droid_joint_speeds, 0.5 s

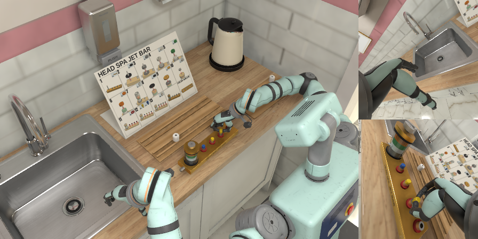R joints 85 57 -57 121 91 -86 73, 486 -56 48, -1 1 -100, 80 60 0, 4, tips 15 27 90, 15 49 91, 6 38 52. L joints 133 125 -77 115 136 -125 83, 356 478 272, 0 1 -100, -91 -42 -1, 81, tips 13 10 103, 18 -89 104, 3 -90 105. Torso joints 179. Base. Camera -89 690 1118, 50 -46 -73, -68 -73 -1

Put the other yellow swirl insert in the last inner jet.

[-0.02, 0.00, -0.01, 0.00, -0.03, 0.01, -0.01, 1.00, 0.000, 0.000, 0.000, 0.000, 0.000, 0.000, 0.000, 0.000, 0.000, 0.00, 0.00, 0.00, 0.00, 0.00, 0.00, 0.00, 0.00, 0.000, 0.000, 0.000, 0.000, 0.000, 0.000, 0.000, 0.000, 0.000, 0.000, 0.000, 0.000, 0.000]
